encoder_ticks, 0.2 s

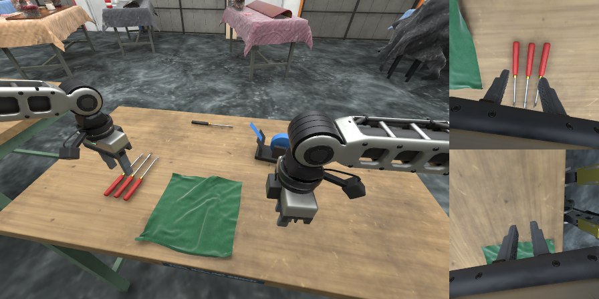R joints 81 39 -90 125 81 -90 -1, 331 -108 951, 0 0 -100, -100 5 0, 22. L joints 105 55 -121 96 97 -70 15, 459 308 936, 0 0 -100, 37 93 0, 50. Torso joints 447. Base. Camera 123 4 1326, 73 3 -68, 5 -100 0
2972,2493,1029,3470,2975,1029,2031,22,3240,2676,670,3137,3153,1247,2223,50,447,0,0,2048

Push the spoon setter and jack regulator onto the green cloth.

2972,2493,1029,3471,2975,1029,2031,22,3217,2668,666,3132,3141,1270,2263,55,447,0,0,2048
